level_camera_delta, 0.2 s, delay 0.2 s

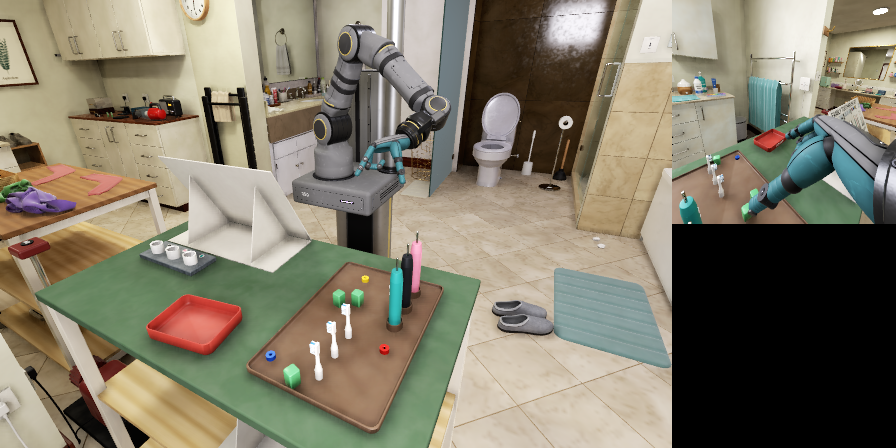R 84 233 718, -20 71 -67, -98 -18 10, 60, tips 13 -11 103, 13 88 104, 5 37 62. Base. Camera 507, -2 43 90, 100 4 0

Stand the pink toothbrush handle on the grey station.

R575563520486501484499t500500500i501501500m500500500
